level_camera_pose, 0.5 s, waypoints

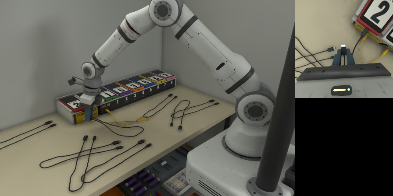R -250 527 922, -18 98 4, 18 0 98, 15. Base. Camera 600, 0 43 90, 100 0 0
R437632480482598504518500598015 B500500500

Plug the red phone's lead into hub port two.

R470631502485598509548500588000
